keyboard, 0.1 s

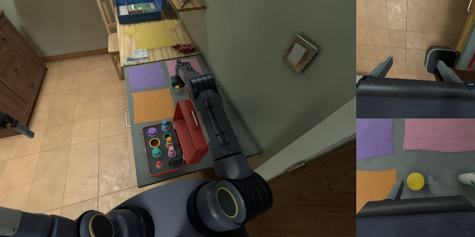R 2 709 753, -12 91 40, 96 0 27, 58. L -559 459 238, 0 100 0, 97 0 26, 110. Base. Head -15 55. Camera 1532, 0 82 57, 100 0 0

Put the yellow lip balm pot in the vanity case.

-
